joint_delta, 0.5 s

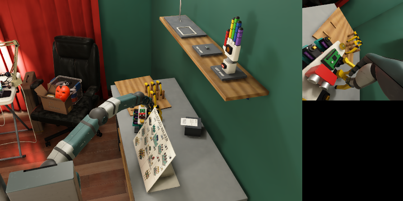R joints 50 65 43 26 -33, 579 -627 130, -11 -38 -92, 91 -41 6, 0, tips 16 36 124, 16 57 126, 6 43 74. Torso joints 602. Base. Camera -832 -227 1258, 78 -22 -58, -26 -96 0

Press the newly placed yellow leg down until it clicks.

R503510468551664500t499507500i500494500m500500500 B500500500
